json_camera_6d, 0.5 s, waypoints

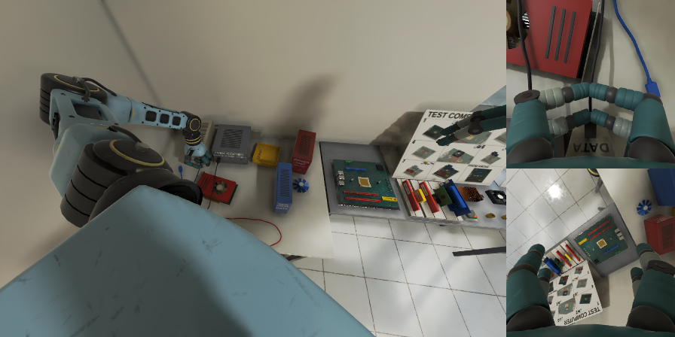R 456 -34 330, 0 53 85, -77 -55 34, 112, tips 19 -66 131, 19 66 131, -19 66 131, -19 -66 131. L -242 -7 767, -3 74 67, -100 -8 5, 0, tips 19 4 109, 19 -6 110, -19 -6 109, -19 6 109. Base. Head 40 58. Camera 689, 0 -53 -85
{"right": {"position": [0.456, -0.034, 0.330], "rotation": [-0.643, 0.650, -0.406, -0.766, -0.545, 0.341], "gripper": 0.112, "thumb": [0.019, -0.066, 0.131], "index": [0.019, 0.066, 0.131], "middle": [-0.019, 0.066, 0.131], "ring": [-0.019, -0.066, 0.131]}, "left": {"position": [-0.242, -0.007, 0.767], "rotation": [-0.085, 0.668, -0.739, -0.996, -0.077, 0.045], "gripper": 0.000, "thumb": [0.019, 0.004, 0.109], "index": [0.019, -0.006, 0.110], "middle": [-0.019, -0.006, 0.109], "ring": [-0.019, 0.006, 0.109]}, "base": [0.000, 0.000, 0.000], "head": [0.698, 1.013]}

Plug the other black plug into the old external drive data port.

{"right": {"position": [0.456, -0.034, 0.331], "rotation": [-0.643, 0.649, -0.407, -0.766, -0.545, 0.341], "gripper": 0.112, "thumb": [0.019, -0.066, 0.131], "index": [0.019, 0.066, 0.131], "middle": [-0.019, 0.066, 0.131], "ring": [-0.019, -0.066, 0.131]}, "left": {"position": [-0.240, -0.016, 0.771], "rotation": [-0.085, 0.673, -0.735, -0.996, -0.075, 0.047], "gripper": 0.000, "thumb": [0.019, -0.008, 0.098], "index": [0.019, 0.013, 0.092], "middle": [-0.019, 0.010, 0.093], "ring": [-0.019, -0.009, 0.093]}, "base": [0.000, 0.000, 0.000], "head": [0.698, 1.013]}
